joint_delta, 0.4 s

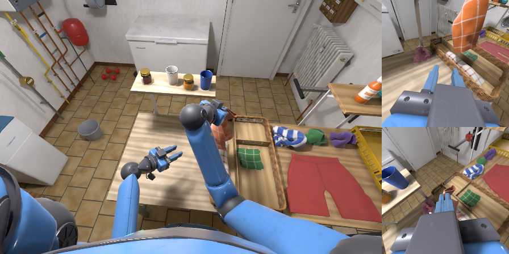R joints -38 21 118 -54 -106 41, 547 -74 427, 67 -47 -58, -58 -82 0, 2. L joints 10 -20 116 60 -60 -69, 455 108 225, 66 -65 -38, -71 -71 0, 34. Torso joints 801. Base. Head 6 54. Camera 104 8 917, 58 6 -81, 10 -99 0

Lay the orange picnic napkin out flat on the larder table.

R502499502501500499501 L497499501498502502500 B501593500
